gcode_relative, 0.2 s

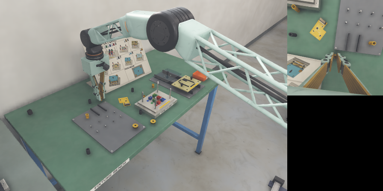R 1108 -6 36, 0 0 -100, -1 100 0, 15. Base. Camera 277 534 710, 55 -60 -57, -73 -68 1

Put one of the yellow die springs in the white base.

G91 G1 X-2.6 Y-1.7 Z15.5 A0.0 B0.0 C0.0 S9.2
